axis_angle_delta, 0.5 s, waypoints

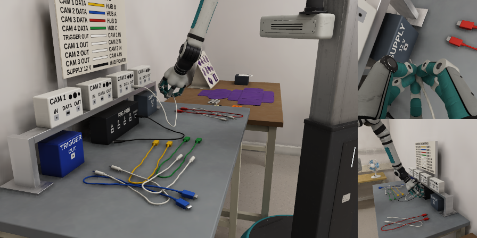R 423 494 115, 64 10 -76, -75 -10 -65, 12, tips 0 -14 142, 9 -4 141, 10 9 143, -11 10 143, -11 -4 141. Base. Camera -800 1083 401, 85 -45 -29, -47 -88 0

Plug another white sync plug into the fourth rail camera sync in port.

position: -2.0 3.2 4.7; rotation: 0.00 -0.01 1.00 32.1; gripper: 0.0; thumb: 0.0 0.1 -0.1; index: -0.3 0.2 -0.2; middle: -0.6 -0.4 -0.4; ring: 0.7 -0.4 -0.4; little: 0.3 0.2 -0.2
base: 0.0 0.0 0.0
